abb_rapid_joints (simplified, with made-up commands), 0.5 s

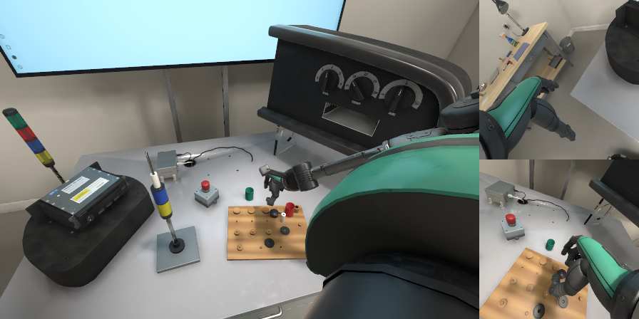R joints 25 94 -69 108 16 -27 118, 383 -469 928, 19 24 -95, 76 -65 -1, 29, tips 16 17 107, 16 78 108, 6 44 74, -10 40 66, -22 39 60. L joints 6 14 -5 119 -9 -96 39, 449 280 1018, -1 0 -100, -82 -57 1, 96, tips 15 12 123, 21 -106 124, 4 -106 125, -13 -107 122, -28 -104 102. Torso joints 415. Base. Head -42 38. Camera 67 -58 1487, 58 -53 -62, -67 -74 0
T_ROB_R: MoveAbsJ [25.1,93.7,-68.9,108.2,16.2,-26.9,118.2], v10, fine, tool0;
T_ROB_R: g_MoveTo 28.9;
T_ROB_R: Set_thumb [15.9,16.8,106.6];
T_ROB_R: Set_index [16.3,77.8,107.5];
T_ROB_R: Set_middle [6.3,43.5,74.1];
T_ROB_R: Set_ring [-10.0,39.9,65.8];
T_ROB_R: Set_little [-21.6,39.1,59.8];
T_ROB_L: MoveAbsJ [6.4,14.3,-5.0,118.8,-9.1,-95.9,38.9], v10, fine, tool0;
T_ROB_L: g_MoveTo 96.0;
T_ROB_L: Set_thumb [15.1,12.0,123.1];
T_ROB_L: Set_index [21.1,-105.7,124.2];
T_ROB_L: Set_middle [4.0,-106.2,125.3];
T_ROB_L: Set_ring [-12.5,-106.9,121.5];
T_ROB_L: Set_little [-28.1,-104.4,102.2];
Set_torso [414.7];
Set_base [0.0,0.0,0.0];
Set_head [-41.9,37.9];

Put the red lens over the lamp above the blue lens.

T_ROB_R: MoveAbsJ [21.0,89.1,-77.0,87.7,-12.8,-15.4,151.9], v300, fine, tool0;
T_ROB_R: g_MoveTo 28.8;
T_ROB_R: Set_thumb [15.8,16.6,106.5];
T_ROB_R: Set_index [15.5,77.6,106.8];
T_ROB_R: Set_middle [6.3,43.5,73.5];
T_ROB_R: Set_ring [-10.1,39.9,65.8];
T_ROB_R: Set_little [-21.2,39.4,59.1];
Set_base [0.0,-0.2,0.0];
